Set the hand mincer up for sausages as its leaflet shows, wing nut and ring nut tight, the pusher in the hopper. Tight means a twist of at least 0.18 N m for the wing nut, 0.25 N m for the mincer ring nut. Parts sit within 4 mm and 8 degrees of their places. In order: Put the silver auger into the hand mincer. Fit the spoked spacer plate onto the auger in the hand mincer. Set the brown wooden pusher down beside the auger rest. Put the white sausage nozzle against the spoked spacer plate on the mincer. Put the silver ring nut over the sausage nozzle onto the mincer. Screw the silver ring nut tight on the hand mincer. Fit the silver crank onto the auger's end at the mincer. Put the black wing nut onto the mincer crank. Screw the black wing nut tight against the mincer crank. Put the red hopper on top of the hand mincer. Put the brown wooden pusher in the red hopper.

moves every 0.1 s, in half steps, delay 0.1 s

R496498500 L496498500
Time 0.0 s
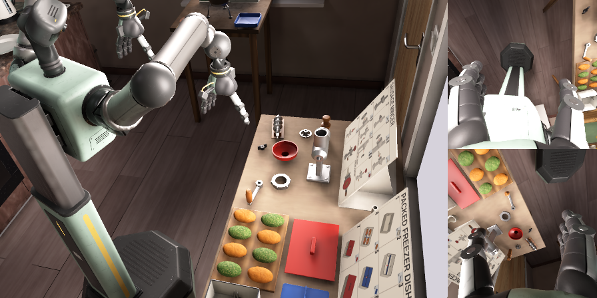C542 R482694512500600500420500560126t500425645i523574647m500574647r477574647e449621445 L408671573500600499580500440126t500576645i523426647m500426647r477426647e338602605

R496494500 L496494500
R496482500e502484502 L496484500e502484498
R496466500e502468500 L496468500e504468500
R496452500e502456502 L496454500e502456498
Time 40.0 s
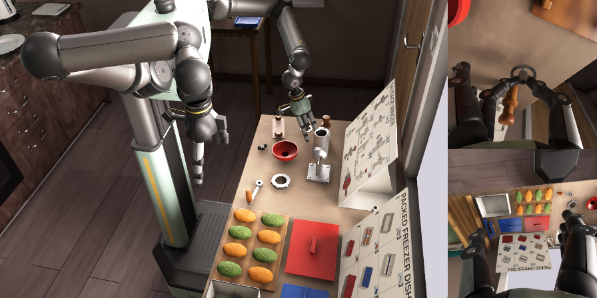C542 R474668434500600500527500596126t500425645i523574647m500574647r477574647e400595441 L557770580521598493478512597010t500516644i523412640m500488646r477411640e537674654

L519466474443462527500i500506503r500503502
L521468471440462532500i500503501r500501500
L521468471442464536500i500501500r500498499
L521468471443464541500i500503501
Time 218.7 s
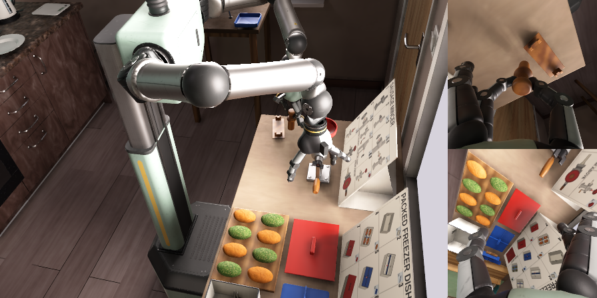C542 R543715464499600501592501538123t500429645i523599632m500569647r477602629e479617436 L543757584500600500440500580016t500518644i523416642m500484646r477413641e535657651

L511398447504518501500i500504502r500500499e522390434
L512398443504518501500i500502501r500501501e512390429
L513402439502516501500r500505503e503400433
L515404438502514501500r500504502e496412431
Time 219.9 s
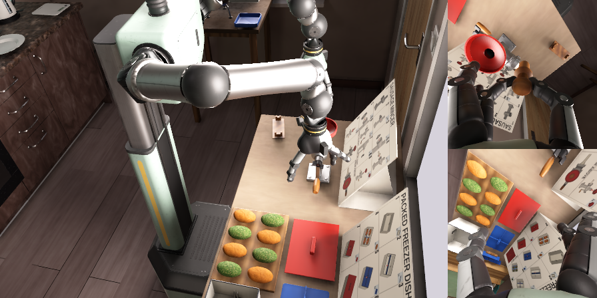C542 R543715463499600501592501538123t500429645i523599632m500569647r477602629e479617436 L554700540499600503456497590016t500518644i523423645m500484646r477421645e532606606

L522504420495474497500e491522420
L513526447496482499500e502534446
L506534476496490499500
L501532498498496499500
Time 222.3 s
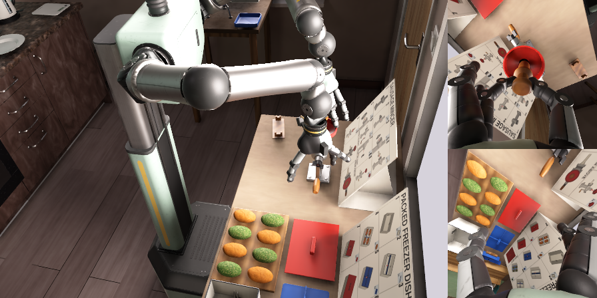C542 R543715463499600501592501538123t500429645i523599632m500569647r477602629e478618436 L559708520504600494440507579016t500518644i523423645m500484646r477422645e534613593

L499508502
L499508502
L499510502
L497510503
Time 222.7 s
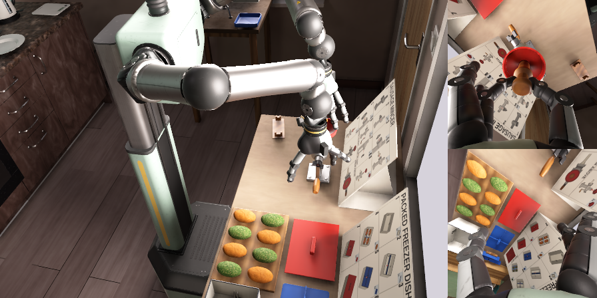C542 R543715463499600501592501538123t500429645i523599632m500569647r477602629e478618436 L559710520504600494440507579016t500518644i523423645m500484646r477422645e534614593

L497508503
L499508504
L499508504
L499508502
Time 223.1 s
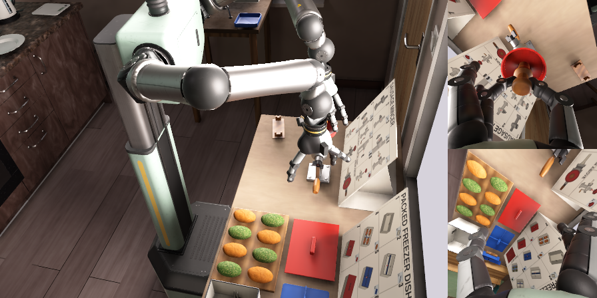C542 R543715463499600501592501538123t500429645i523599632m500569647r477602629e478618436 L559712520504600494440507580016t500518644i523423645m500484646r477422645e535616592

L497508503
L497508503
L499510502
L499510502
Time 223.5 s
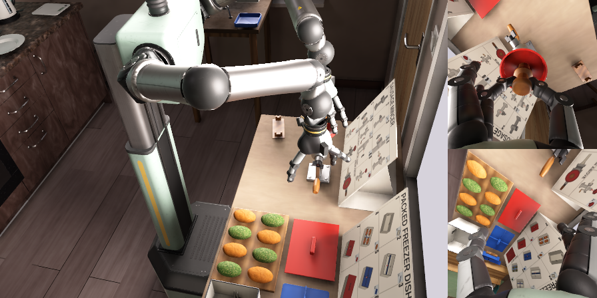C542 R543715463499600501592501538123t500429645i523599632m500569647r477602629e478618436 L559715520504600494440507579016t500518644i523423645m500484646r477422645e535618592

L499508502
L497508505e498502494
L497508505
L499508502
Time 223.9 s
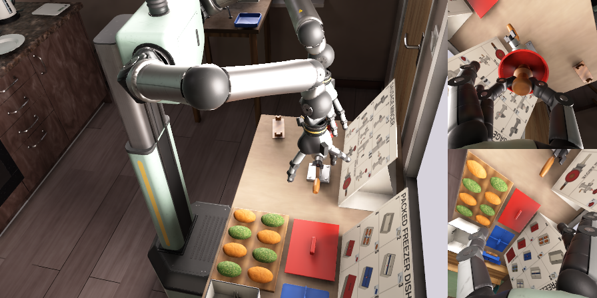C542 R543715463499600501592501538123t500429645i523599632m500569647r477602629e478618436 L559717520504600494440507579016t500518644i523423645m500484646r477422645e536618592

L499508502
L499508502
L499508502
L497510503
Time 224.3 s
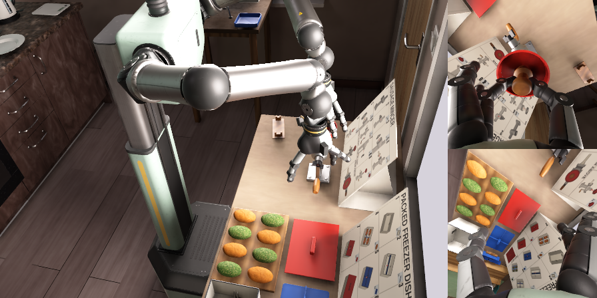C542 R543715463499600501592501538123t500429645i523599632m500569647r477602629e478618436 L559719520504600494440507579016t500518644i523423645m500484646r477422645e536619591

L497510503
L497510503
L499508502
L499506502
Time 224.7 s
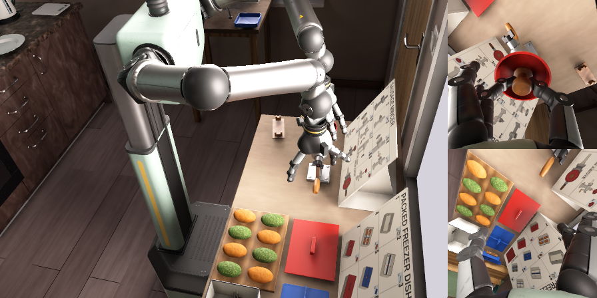C542 R543715463499600501592501538123t500429645i523599632m500569647r477602629e478618436 L559722520504600494440507579016t500518644i523423645m500484646r477422645e536621591

hold
L499498502
hold
hold
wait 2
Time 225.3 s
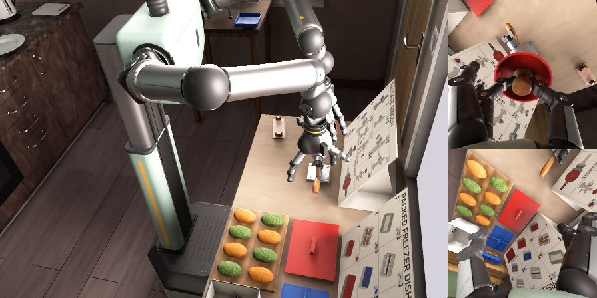C542 R543715463499600501592501538123t500429645i523599632m500569647r477602629e478618436 L560722520504600494440507579016t500518644i523423645m500484646r477422645e536621591

hold
L497498505t500489496m500517493
Lt500495499m500508498
Lt500501500m500500501
Lm500499500
Lt500501500
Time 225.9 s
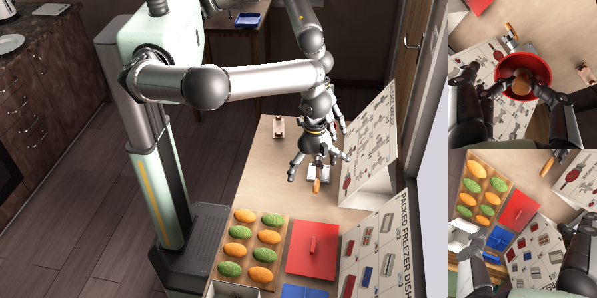C542 R543715463499600501592501538123t500429645i523599632m500569647r477602629e478618436 L559722520504600494440507579020t500519644i523423645m500482646r477422645e536621591

Lt500501500m500500499
Lt500502500m500499499
Lt500507500i500494497m500494500r500494497
Lt500510500i500485492m500488500r500486492
Li500483491m500490500r500485491
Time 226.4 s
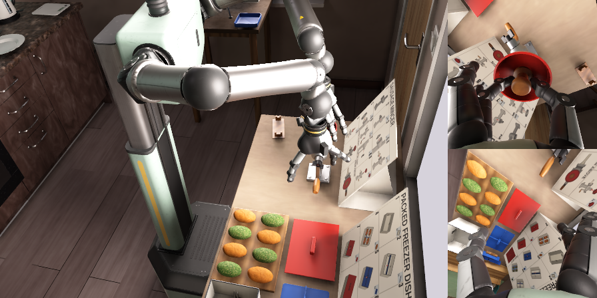C542 R543715463499600501592501538123t500429645i523599632m500569647r477602629e478618436 L559722520504600494440507579027t500523644i523420644m500479646r477419644e536621591

Lt500506500i500484490m500494500r500487491
Li500489492r500488491
hold
Li500496496r500494495
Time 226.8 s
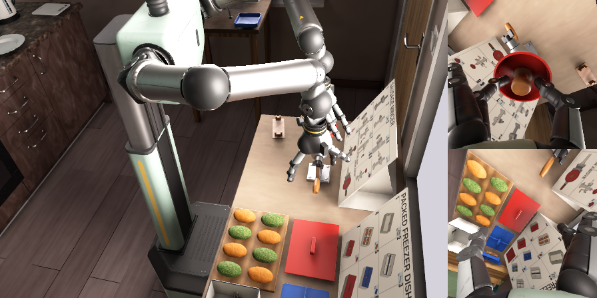C542 R543715463499600501592501538123t500429645i523599632m500569647r477602629e478618436 L559722520504600494440507579042t500530644i523401632m500471646r477402633e536621591

L499496502
L497486503i500497498
L497472503i500498498
L497456505i500497497
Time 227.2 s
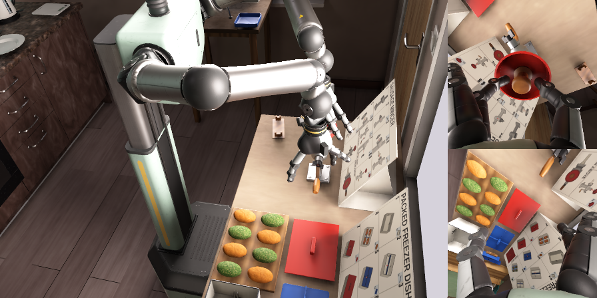C542 R543715463499600501592501538123t500429645i523599632m500569647r477602629e478618436 L559720520504600494440507579042t500530644i523400631m500471646r477398629e536621591

L494444510
L489438538
L482438567
L481454577e494464572
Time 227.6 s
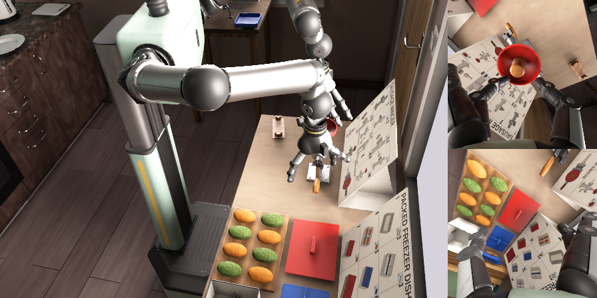C542 R543715463499600501592501538123t500429645i523599632m500569647r477602629e478618436 L558708525505600494440508579042t500531644i523398629m500471646r477398629e535614597

L482472573
L486484556
L489490538
L493494520
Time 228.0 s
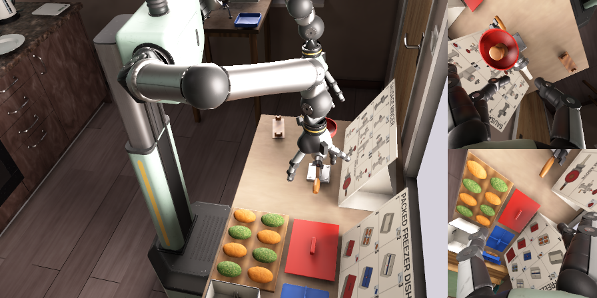C542 R543715464499600501592501538123t500429645i523599632m500569647r477602629e478618436 L555703539505600493440508579042t500531644i523398629m500471646r477398629e534608612

hold
hold
hold
hold
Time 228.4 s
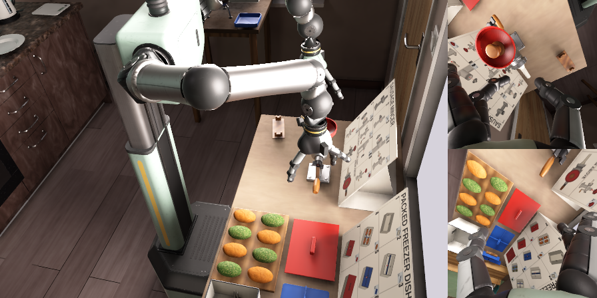C542 R543715463499600501592501538123t500429645i523599632m500569647r477602629e478618436 L554702540504600494440508580042t500531644i523398629m500471646r477398629e534608614

hold
hold
hold
hold
